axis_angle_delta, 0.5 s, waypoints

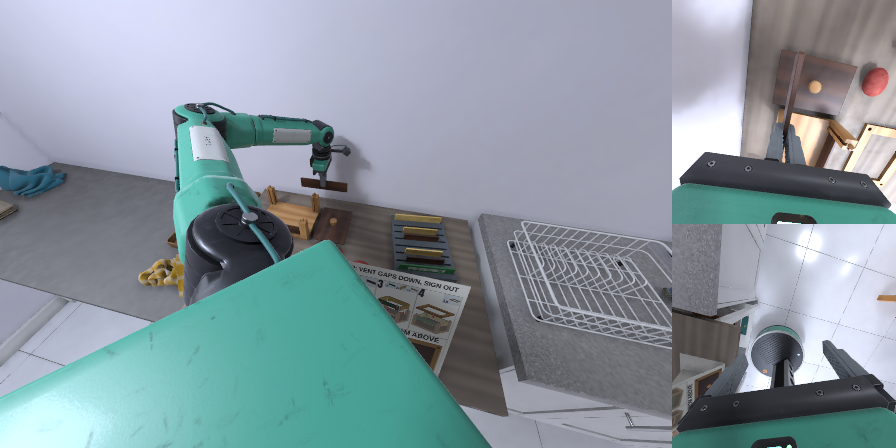R 429 -330 293, 0 0 -100, -34 -94 0, 110. L 442 720 181, 0 -1 -100, -70 -72 0, 5. Base. Head 58 48. Camera 96 68 751, 35 57 -75, 85 -53 0

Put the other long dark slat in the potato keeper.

left position: -10.2 10.6 -0.9; rotation: 0.20 0.04 -0.98 2.7; gripper: 0.0
base: 0.0 0.0 0.0
head: -0.1 0.0
